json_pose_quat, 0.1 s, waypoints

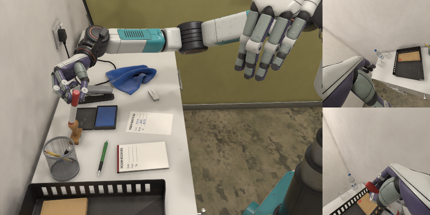R 614 -504 241, 42 81 -41, 90 -34 26, 14, tips 14 31 122, 23 60 122, 6 59 123, -8 29 64, -17 31 56. L 513 -89 482, 0 0 -100, -100 0 0, 93, tips 15 10 122, 21 -103 119, 4 -105 123, -13 -106 119, -28 -102 98. Camera 933 90 724, -57 -53 -63, -68 73 0
{"right": {"position": [0.614, -0.504, 0.241], "rotation": [0.212, -0.649, -0.534, -0.500], "gripper": 0.014, "thumb": [0.014, 0.031, 0.122], "index": [0.023, 0.060, 0.122], "middle": [0.006, 0.059, 0.123], "ring": [-0.008, 0.029, 0.064], "little": [-0.017, 0.031, 0.056]}, "left": {"position": [0.513, -0.089, 0.482], "rotation": [0.000, 0.707, -0.707, 0.000], "gripper": 0.093, "thumb": [0.015, 0.010, 0.122], "index": [0.021, -0.103, 0.119], "middle": [0.004, -0.105, 0.123], "ring": [-0.013, -0.106, 0.119], "little": [-0.028, -0.102, 0.098]}}

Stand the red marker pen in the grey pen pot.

{"right": {"position": [0.630, -0.516, 0.243], "rotation": [0.224, -0.660, -0.486, -0.527], "gripper": 0.000, "thumb": [0.014, 0.040, 0.120], "index": [0.023, 0.058, 0.122], "middle": [0.005, 0.053, 0.121], "ring": [-0.008, 0.029, 0.062], "little": [-0.016, 0.031, 0.058]}}
